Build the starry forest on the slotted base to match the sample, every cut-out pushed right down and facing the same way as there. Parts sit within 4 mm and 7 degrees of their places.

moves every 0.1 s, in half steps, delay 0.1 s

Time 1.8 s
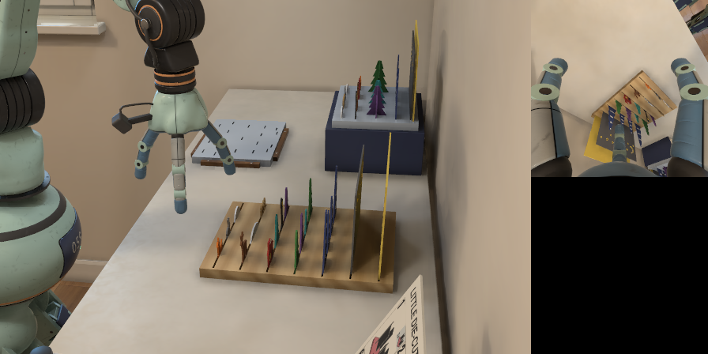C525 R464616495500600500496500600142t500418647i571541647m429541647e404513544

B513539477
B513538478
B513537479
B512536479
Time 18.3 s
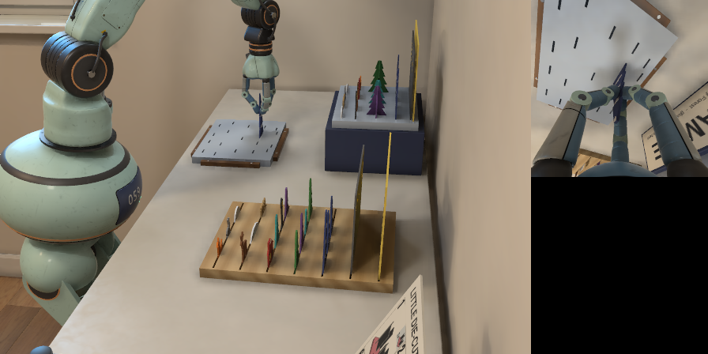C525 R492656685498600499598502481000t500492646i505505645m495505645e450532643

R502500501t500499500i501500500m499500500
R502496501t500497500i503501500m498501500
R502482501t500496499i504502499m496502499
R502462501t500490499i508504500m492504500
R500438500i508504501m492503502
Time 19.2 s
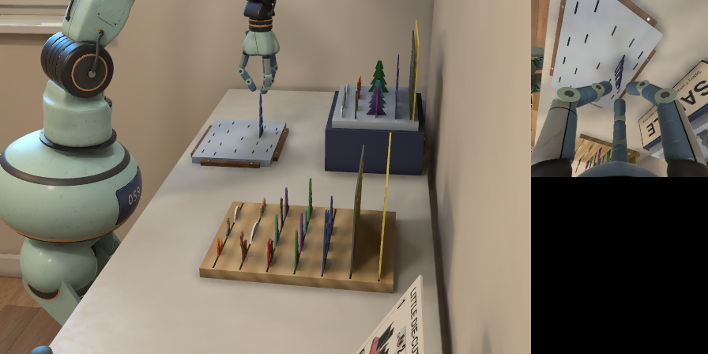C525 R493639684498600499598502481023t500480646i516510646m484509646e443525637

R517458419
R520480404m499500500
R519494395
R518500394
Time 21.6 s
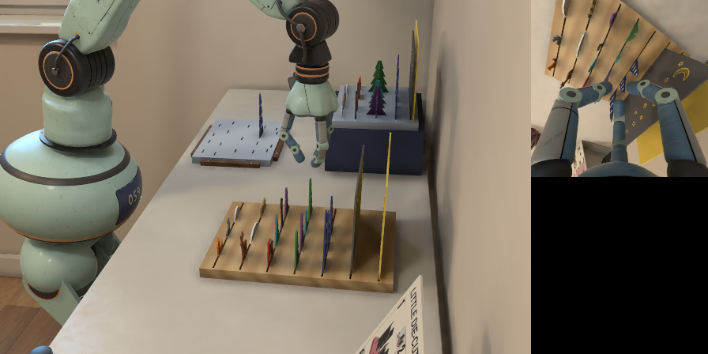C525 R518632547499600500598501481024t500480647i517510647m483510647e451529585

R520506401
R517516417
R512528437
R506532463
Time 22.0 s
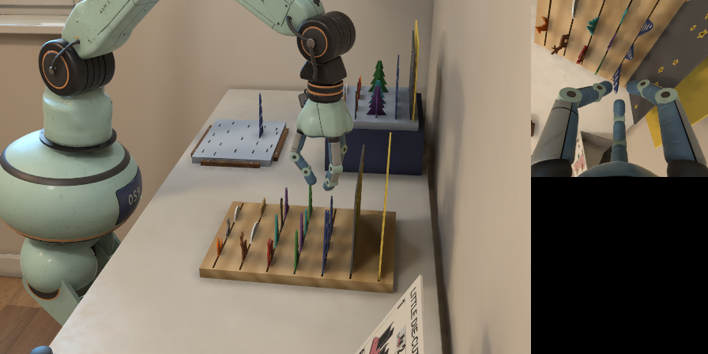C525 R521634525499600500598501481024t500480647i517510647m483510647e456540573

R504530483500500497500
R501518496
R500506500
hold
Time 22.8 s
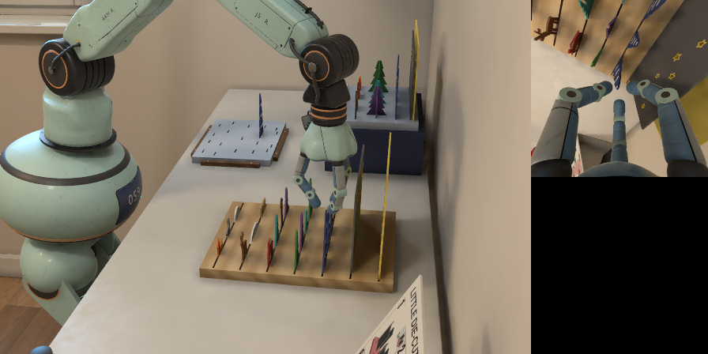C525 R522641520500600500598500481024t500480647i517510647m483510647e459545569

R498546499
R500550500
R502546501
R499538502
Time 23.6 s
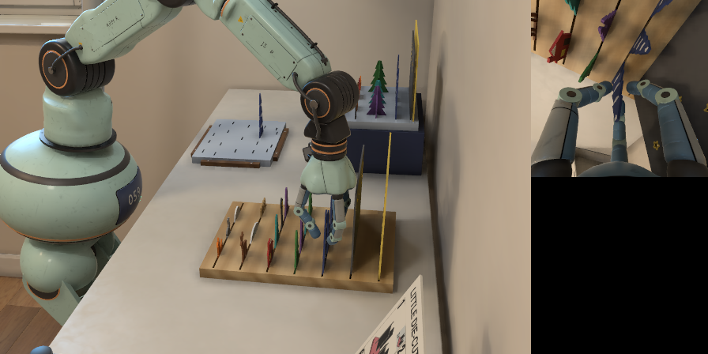C525 R522656520500600500598500480024t500480647i517510647m483510647e462551566

hold
Rt500506500i496497500m504498500
hold
Rt500506500i495497500m504498500
Rt500506500i495497500m505498500
Rt500506500i495497500m504498500
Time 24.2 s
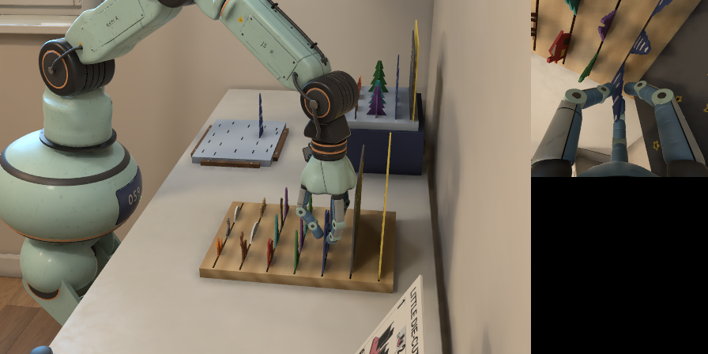C525 R522656520500600500598500481014t500486647i513507647m486508647e462551566

Rt500506500i495497500m505497500
Rt500501499i499500499m505497499
Rm505496500
R500498500m505496499
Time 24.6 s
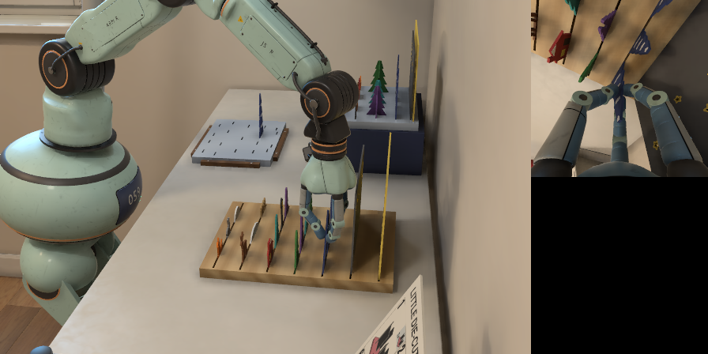C525 R522656520500600500598500481006t500490648i509506648m491506647e462551566

R500492500t500502499i499499500m501498499
R500484500t500512494i488492493m512492491
R500478500t500521488i477486483m522486482
R500476500t500526483i472483476m528482474
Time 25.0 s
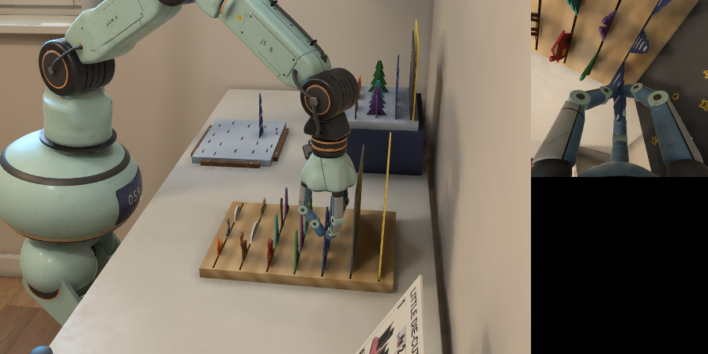C525 R522654520500600499598500481002t500490647i508505646m494505646e462550567

R500478500m527483476
R500484500t500524484
R500492500
hold
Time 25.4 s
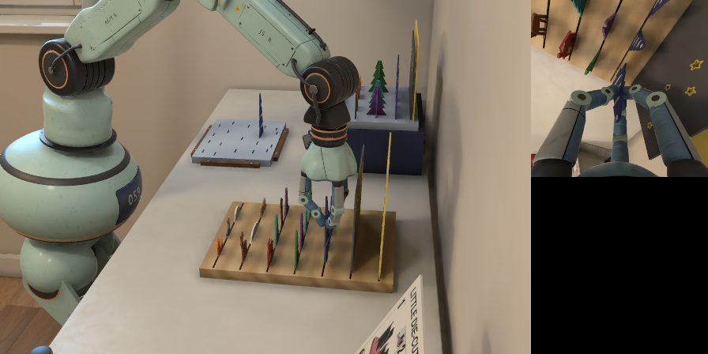C525 R522649520500600499598500481000t500492646i505505645m495504645e461548568

hold
R501482498
R500460500
R500442506
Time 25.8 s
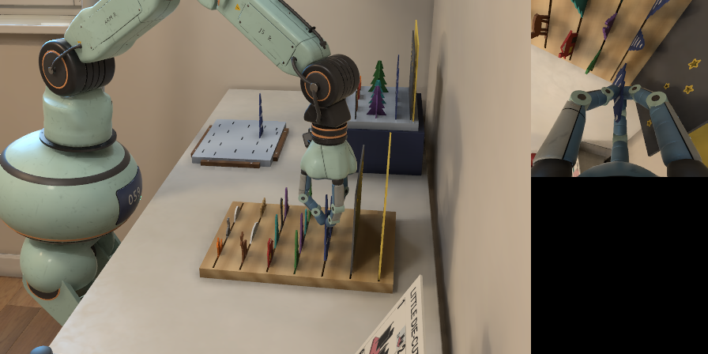C525 R523648520500600500598500481000t500492646i505505645m495504645e460548568

R497434516
R490442536
R484454558
R480470578
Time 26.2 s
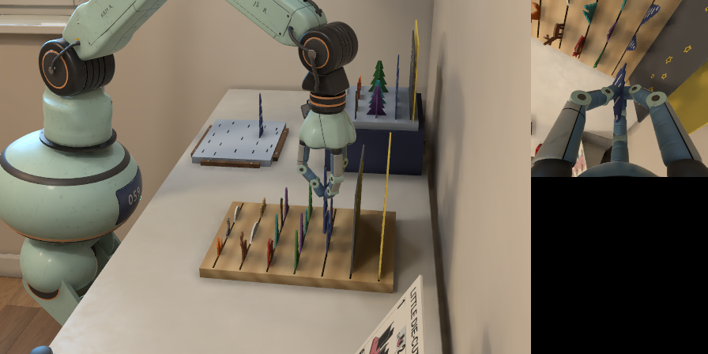C525 R522635524500600499598500480000t500492646i505505645m495504645e456540572

R476484593
R475498600502498501500
R473506601
R472512603
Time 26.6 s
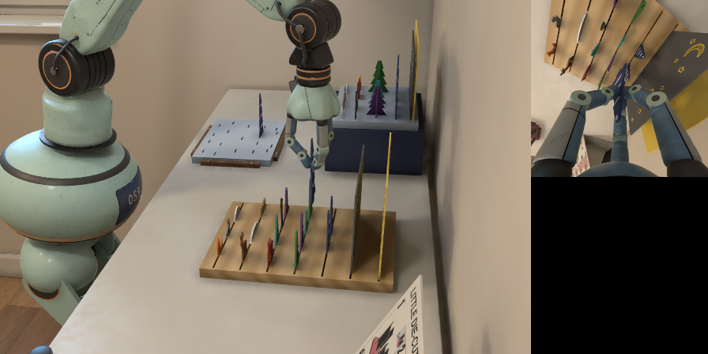C525 R517631543500600499598500481000t500492646i505505645m495504645e450529584

R472512600
R473512601
R474512604
R475510603502498501500
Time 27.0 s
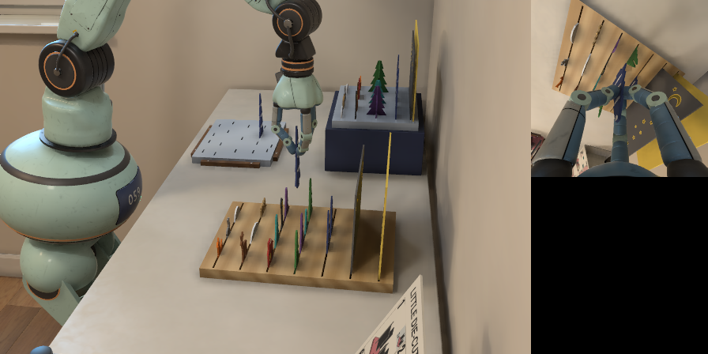C525 R511633566500600499598500481000t500492646i505505645m495504645e444522594

R473506601
R474508604
R474510604
R473510601504500501500
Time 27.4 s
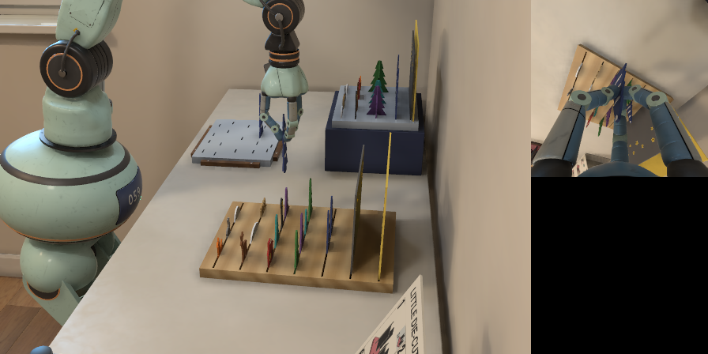C525 R505635589499600499598500482000t500492646i505505645m495504645e439518602

R472512603
R473510601503498500500
R475508600
R475508600
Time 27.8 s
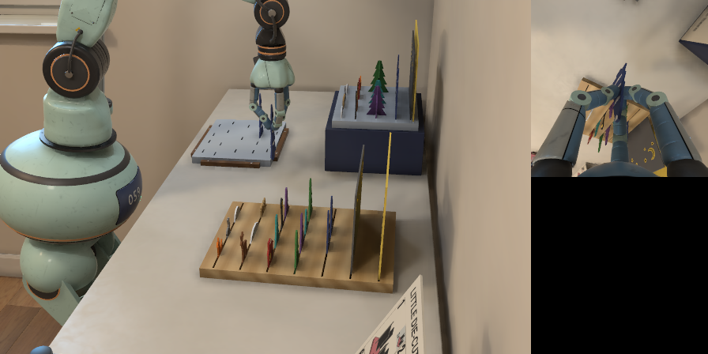C525 R499638611499600500599501483000t500492646i505505645m495504645e435516609

R473510598
R475512600
R475514603
R475516600
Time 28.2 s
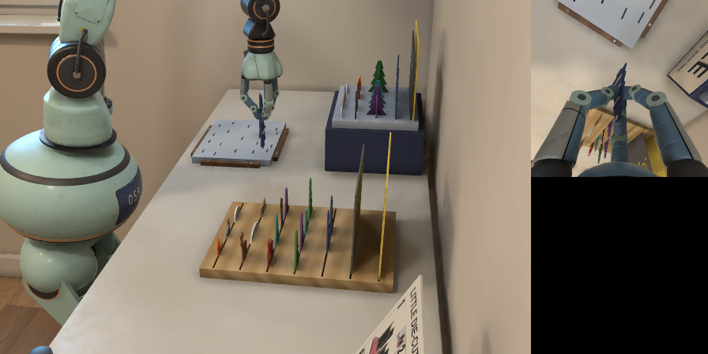C525 R493640633500600500599500483000t500492646i505505645m495504645e435516615

R476522593
R483530572502498501500
R489538549
R495538524
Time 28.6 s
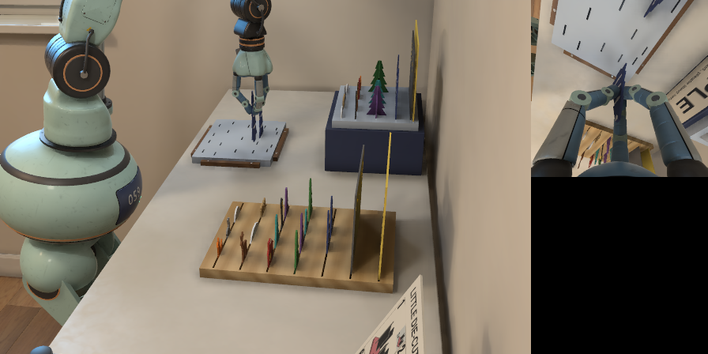C525 R488645653499600500599501484000t500492646i505505645m495504645e438518623

R499530507
R500518500
hold
hold
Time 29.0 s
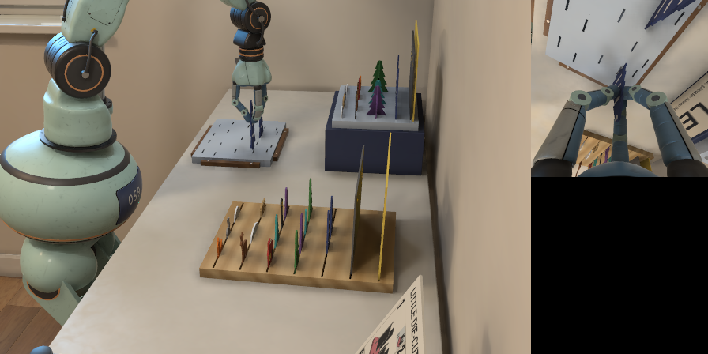C525 R487651656499600500599501484000t500492646i505505645m495504645e442521626

hold
R502504501503500500500
R502508501
R500512500
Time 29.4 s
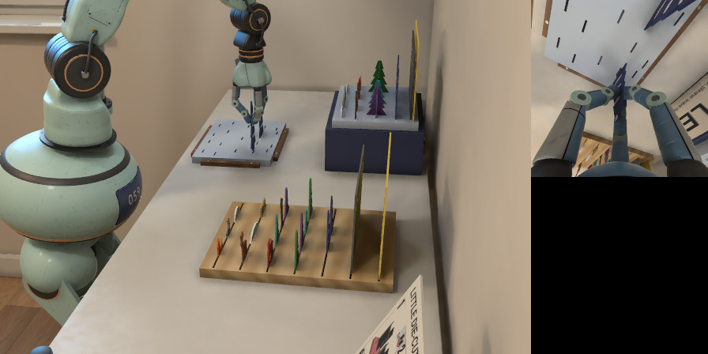C525 R488652656499600502599501484000t500492646i505505645m495504645e442521626

R498512499
hold
hold
hold
R502508501
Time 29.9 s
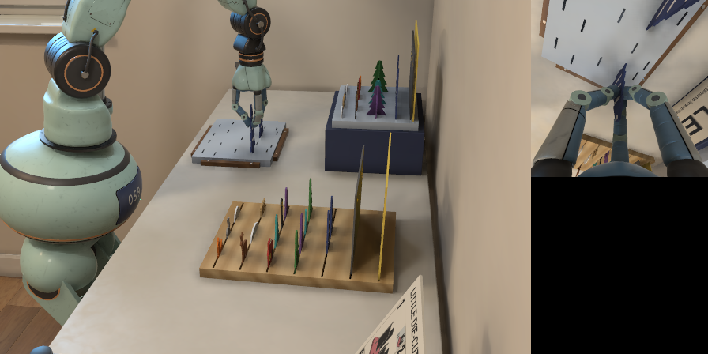C525 R487654656499600502599501484000t500492646i505505645m495504645e443522627

R502514501
R500514500
R500512500
hold
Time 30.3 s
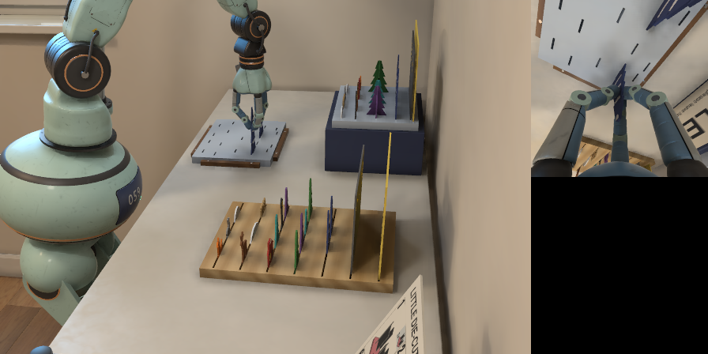C525 R487656656499600502599501484000t500492646i505505645m495504645e445523627

Rm527483476
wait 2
Rt500513493i486491490m515491489
R502502501t500501500i499500500m501500500
R502500501t500498500i502501500m498501500
R500496500t500496500i503501500m497502500
R498482499t500491500i508503500m491504500
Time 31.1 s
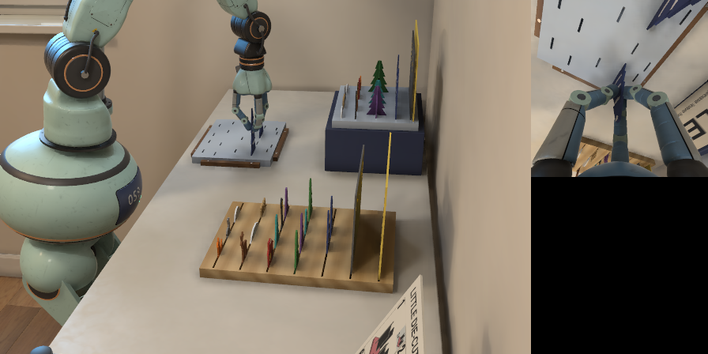C525 R488656656499600502599501484003t500490647i507506646m493506646e445523627

R498462499t500490499i508503500m491504500
R497442500t500494500i507503501
R498428499i504502501
R503422487i503501501m498500500
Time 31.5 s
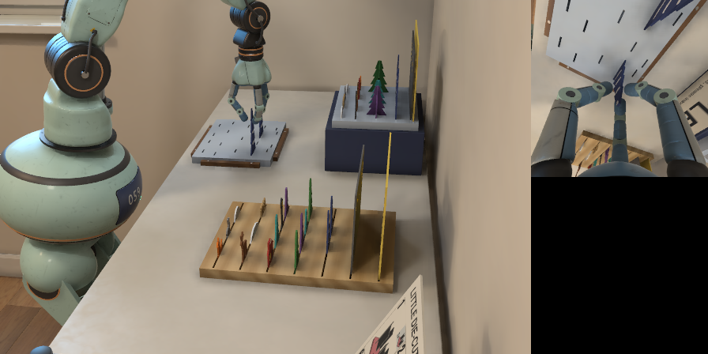C525 R487649656499600502599501484021t500480646i514509645m485510646e440520625

R509428474m499500501
R518442449
R526462427
R532480408497502500500
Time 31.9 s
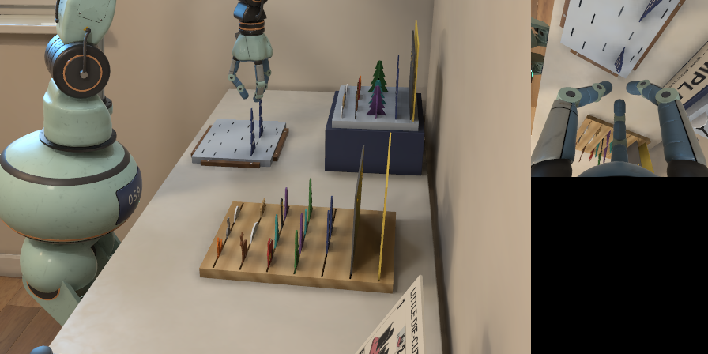C525 R489633650499600502599501484024t500480647i517510646m483510647e430515618

R531496400
R532506396
R532510396498500499500
R534512397
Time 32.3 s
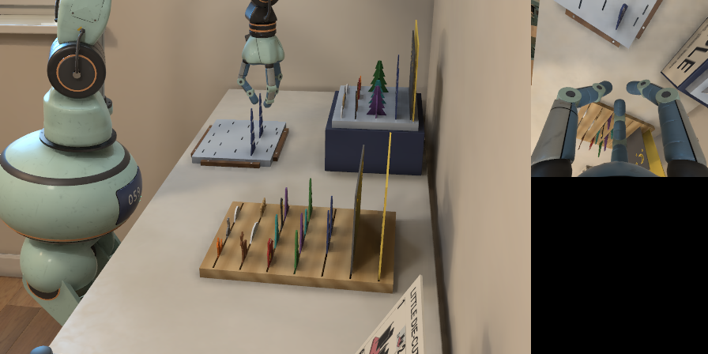C525 R496631628499600502599501483024t500480647i517510646m483510647e430514612

R535512398497500497500
R535512395
R532514396497502497500
R532514396
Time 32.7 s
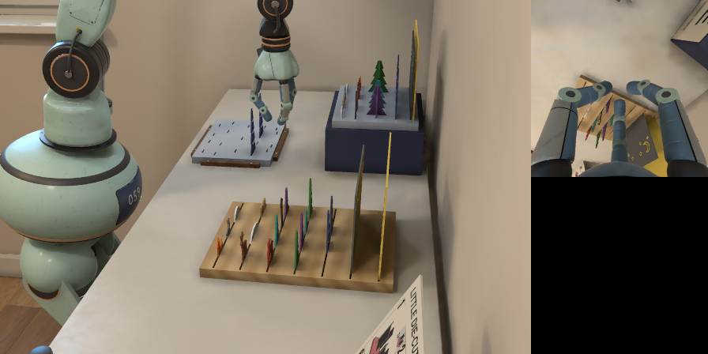C525 R503633606500600502599500483024t500480647i517510646m483510647e435516607

R534516397
R535516395497500497500
R534514397
R531512400497502497500
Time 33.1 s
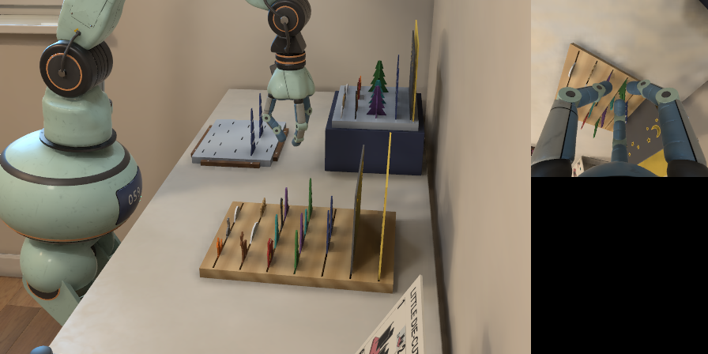C525 R510636583501600501598499482024t500480647i517510646m483510647e443521599

R532512398
R534514400
R535516398497500497500
R533518401
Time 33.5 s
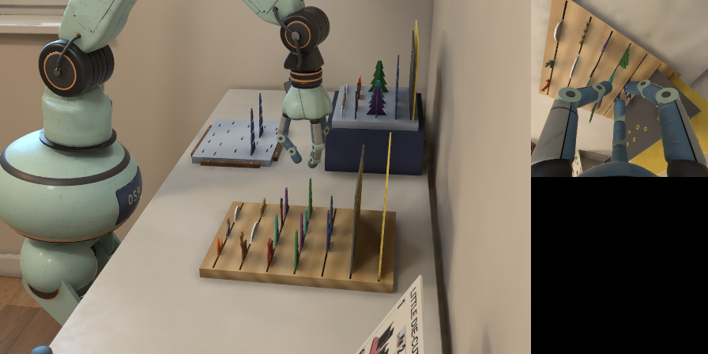C525 R517639560502600501598498481024t500480647i517510646m483510647e450527590

R529520409
R524526426
R519532445
R512532468
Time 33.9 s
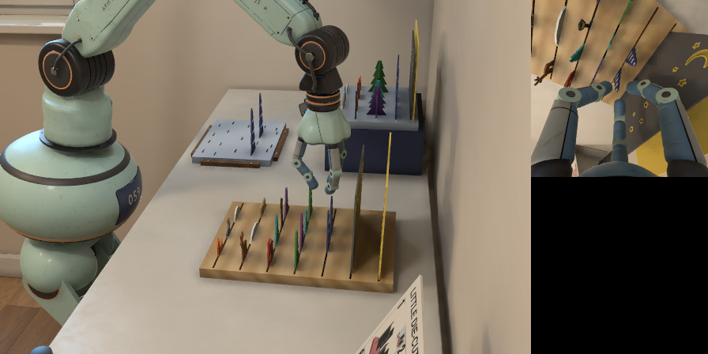C525 R523643541503600500598497481024t500480647i517510646m483510647e457537579

R505528485
R502516494
hold
R500500500
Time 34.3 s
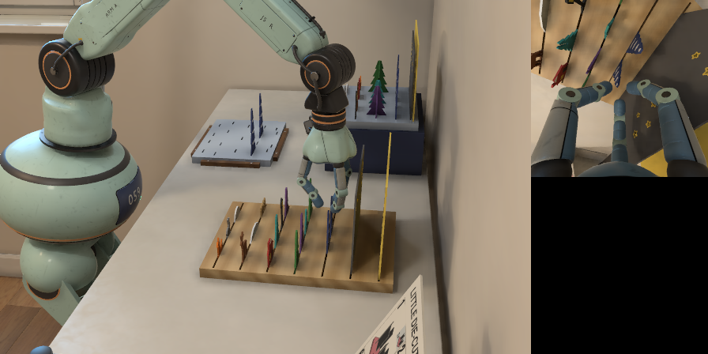C525 R525649536503600500598497481024t500480647i517510646m483510647e460542576

hold
R500502500
R500510503
R499518504
R499526504500500497500
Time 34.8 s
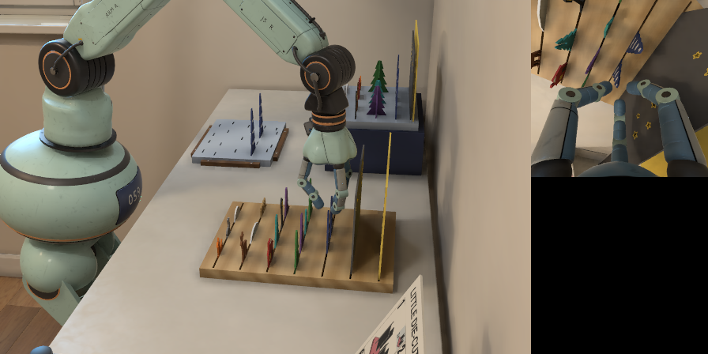C525 R525650536503600499598497481024t500480647i517510646m483510647e460542576

R500532503
R500528500
R500520500
hold
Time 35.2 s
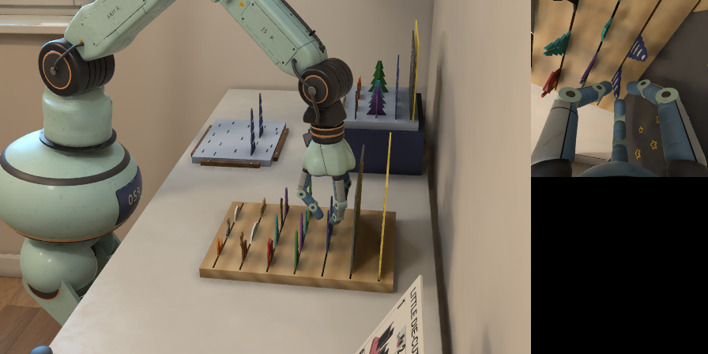C525 R525656537504600499598496481024t500480647i517510646m483510647e462544575

hold
hold
R498500499t500505500i496498500m505497499
R500502497
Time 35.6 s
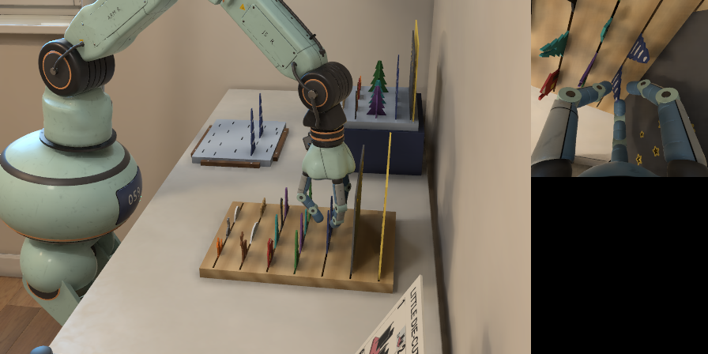C525 R525657537504600499598496481023t500480647i517510646m483510647e462544575

Rt500505500i496498500m505497500
Rt500505500i496498500m504498500
Rt500505500i496498500m504498500
Rt500505500i496497500m504497500
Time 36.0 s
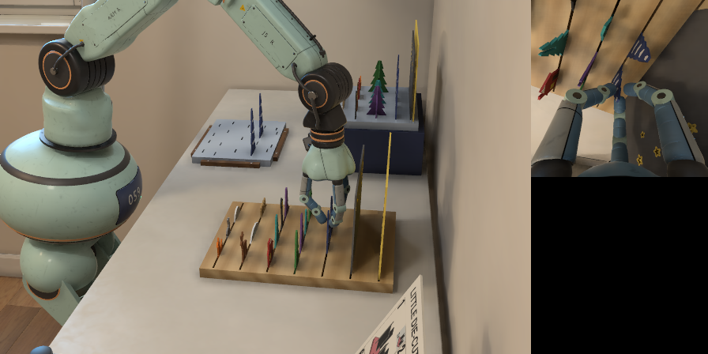C525 R525657536504600499598496481010t500487647i512507646m489507647e462545575

Rt500505500i496497500m504497500
Rt500500499i496497500m500499500
Rt500509495i489493493m511493493
R500500500t500519489i479487484m522487483
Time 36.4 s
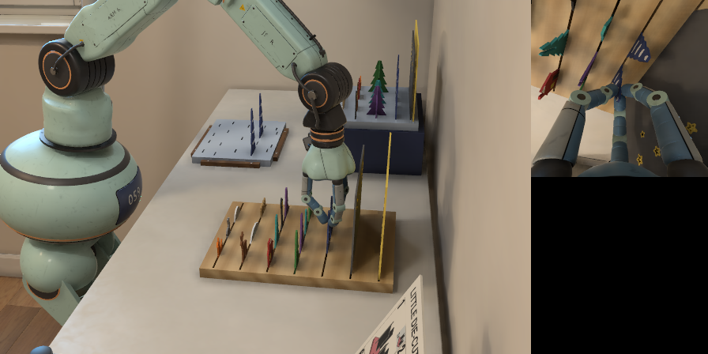C525 R525657536504600499598495481005t500489647i508505647m492506647e462545575

R499494502t500526483i474484476m528483475
R499488502t500524484
R500482500t500524484i475484477
R501478498m526483477
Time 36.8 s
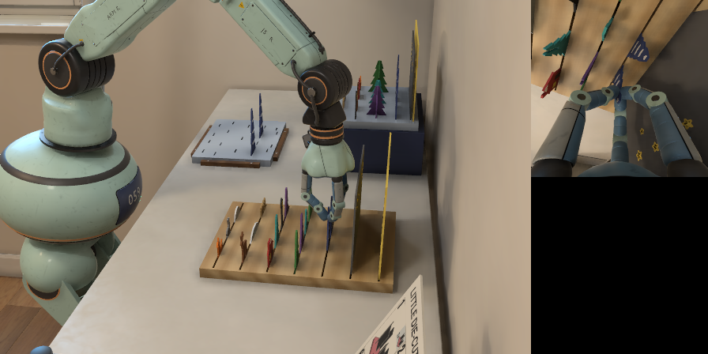C525 R525655536504600499598496481000t500492646i505505645m495505645e462544575

R500476500
R497478500
R498486499
hold
